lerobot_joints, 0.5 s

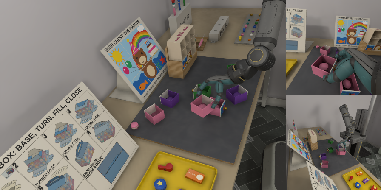R joints 8 40 57 122 58 -50 -5, 464 300 103, 30 57 -76, 89 -47 0, 48, tips 13 8 104, 18 68 105, 4 68 105. Torso joints 529. Base. Camera 311 948 677, 41 -68 -61, -91 -38 -19
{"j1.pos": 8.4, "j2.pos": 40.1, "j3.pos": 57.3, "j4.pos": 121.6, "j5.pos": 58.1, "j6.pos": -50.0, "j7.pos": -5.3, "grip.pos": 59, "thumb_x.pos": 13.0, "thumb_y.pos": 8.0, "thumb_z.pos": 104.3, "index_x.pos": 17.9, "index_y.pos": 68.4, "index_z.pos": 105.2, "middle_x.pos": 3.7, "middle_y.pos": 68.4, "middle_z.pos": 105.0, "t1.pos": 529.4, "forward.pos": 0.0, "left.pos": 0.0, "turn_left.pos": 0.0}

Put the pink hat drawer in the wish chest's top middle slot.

{"j1.pos": 15.3, "j2.pos": 32.3, "j3.pos": 60.2, "j4.pos": 125.0, "j5.pos": 73.8, "j6.pos": -59.6, "j7.pos": -0.2, "grip.pos": 41, "thumb_x.pos": 13.6, "thumb_y.pos": 17.7, "thumb_z.pos": 103.6, "index_x.pos": 17.7, "index_y.pos": 61.9, "index_z.pos": 104.7, "middle_x.pos": 3.7, "middle_y.pos": 64.2, "middle_z.pos": 104.4, "t1.pos": 529.3, "forward.pos": 0.0, "left.pos": 0.0, "turn_left.pos": 0.0}
